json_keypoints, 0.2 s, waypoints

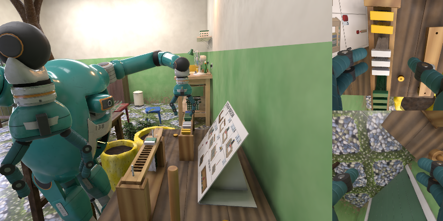R 310 -462 294, 0 0 -100, 68 74 0, 84, tips 0 -51 145, 12 50 147, -12 50 147. L 469 198 220, 0 0 -100, -100 -5 0, 57, tips 0 38 145, 12 -37 146, -12 -36 146. Base. Camera 589 -726 504, -21 94 -28, 98 20 -6
{"right": {"points": [310.5, -462.3, 414.1, 275.2, -500.4, 294.2, 345.1, -424.1, 294.0], "thumb": [0.0, -50.8, 144.9], "index": [11.5, 50.0, 146.5], "middle": [-11.5, 49.7, 146.6]}, "left": {"points": [468.8, 198.7, 340.3, 430.4, 196.4, 220.3, 507.5, 200.4, 220.4], "thumb": [0.0, 37.7, 145.2], "index": [11.5, -36.7, 146.4], "middle": [-11.5, -36.4, 146.5]}, "base": [0.0, 0.0, 0.000]}

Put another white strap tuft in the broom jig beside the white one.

{"right": {"points": [310.8, -462.2, 413.5, 275.2, -500.5, 293.6, 345.4, -423.8, 293.4], "thumb": [0.0, -51.1, 144.9], "index": [11.5, 50.3, 146.4], "middle": [-11.5, 50.7, 146.4]}, "left": {"points": [479.1, 218.2, 314.0, 440.6, 216.5, 193.9, 518.1, 220.4, 194.1], "thumb": [0.0, 37.5, 145.2], "index": [11.5, -36.6, 146.4], "middle": [-11.5, -36.5, 146.5]}}
